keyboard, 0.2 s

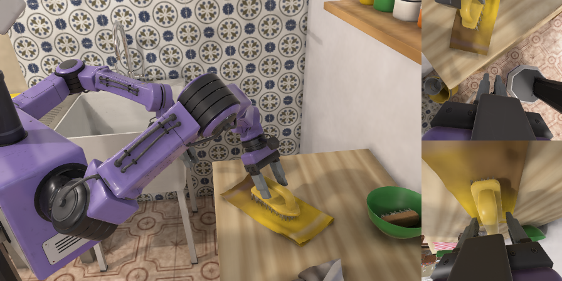R 127 615 761, 34 87 -37, 74 0 67, 62. L -102 565 845, 36 91 -22, -70 11 -70, 14. Camera 684, -4 51 86, 100 8 0

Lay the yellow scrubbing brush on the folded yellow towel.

R> r5
